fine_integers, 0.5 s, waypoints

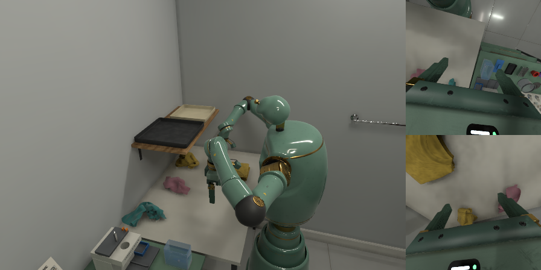R 442 -194 196, 26 -5 -96, 14 99 -1, 107. L 300 321 338, 0 0 -100, 0 100 0, 110. Base. Camera 60 1138 1010, 30 -85 -43, -95 -32 -3
44247,-19410,19601,1937,28686,-464,10700,29968,32119,33800,-23,31407,-37,11000,0,0,0

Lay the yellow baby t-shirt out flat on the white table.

50321,-26797,13769,2733,26973,-730,9854,29971,32114,33787,-23,31405,-19,11000,15,9,7
